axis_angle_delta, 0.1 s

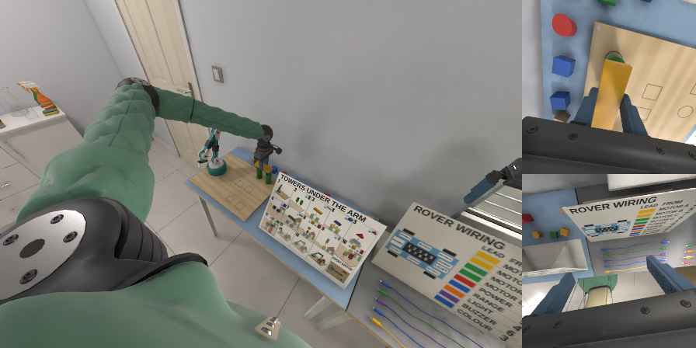R 644 -302 1157, 0 0 -100, 0 -100 0, 110. L 765 443 843, 0 0 -100, -100 10 0, 34. Base. Head 33 44. Camera 132 45 1510, 60 39 -70, 55 -84 0

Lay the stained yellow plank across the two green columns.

right position: 0.0 0.0 0.0
left position: -0.2 -0.3 -1.7; rotation: -0.07 0.17 -0.98 0.4; gripper: 2.4
base: 0.0 0.0 0.0
